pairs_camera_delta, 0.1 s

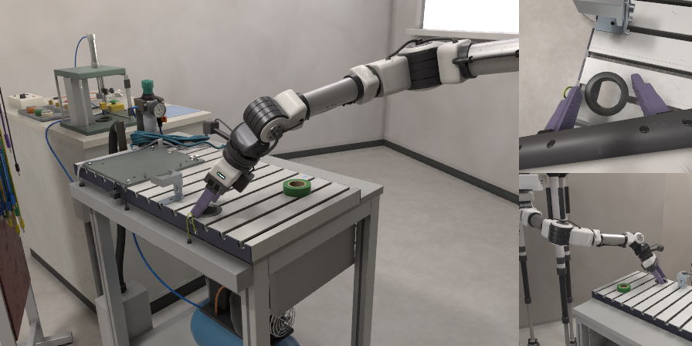R -108 61 913, -54 70 46, 33 -34 88, 69. Camera 1172, -3 -94 -34

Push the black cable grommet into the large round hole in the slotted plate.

position x=-1 y=-8 z=-4 grip=-23
